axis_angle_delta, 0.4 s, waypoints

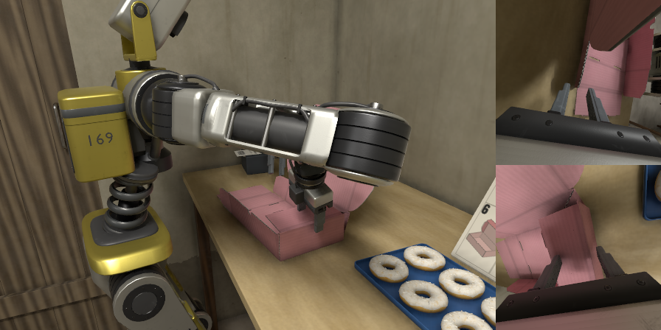R 352 -170 85, 24 30 -93, -6 -95 -32, 66. L 482 182 68, -35 -45 -82, -93 8 36, 32. Base. Camera -119 -773 477, 43 84 -32, 88 -47 -5

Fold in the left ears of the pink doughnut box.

right position: -0.1 -0.1 -0.3; rotation: -0.83 0.55 -0.13 0.7; gripper: 6.5
left position: -1.5 -2.1 -3.5; gripper: 2.6
base: 0.0 0.0 0.0
